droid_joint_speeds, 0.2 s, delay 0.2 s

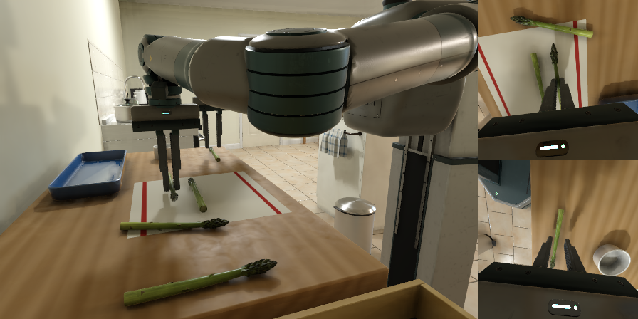R joints 84 51 -83 119 -93 93 -31, 529 -251 45, 0 0 -100, 99 15 0, 31. L joints 77 32 -73 98 80 -101 -15, 625 156 40, 0 0 -100, 98 20 0, 10. Torso joints 680. Base. Camera 539 742 235, -10 -96 -24, -99 11 -2

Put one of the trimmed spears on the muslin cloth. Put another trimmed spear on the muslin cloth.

[-0.02, 0.01, 0.00, 0.00, -0.02, -0.01, -0.01, 0.76, -0.06, -0.03, -0.03, 0.06, -0.05, 0.03, 0.08, 0.94, 0.000, 0.000, 0.000, 0.00]
